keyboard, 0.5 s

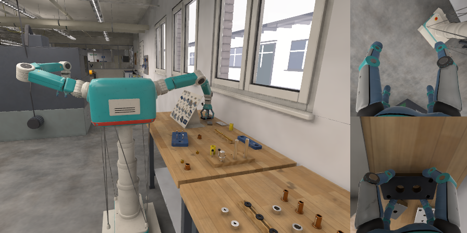R 304 492 1824, 0 100 -1, 94 0 -34, 77, tips 0 -45 123, 45 0 123, 0 46 123, -46 0 123. L -818 251 1541, 0 100 0, 96 0 28, 126, tips 0 73 123, 73 0 123, 0 -73 123, -73 0 123. Base. Camera 529, 0 26 97, 100 -1 0

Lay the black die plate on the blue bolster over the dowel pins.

R> r55 q7 x15
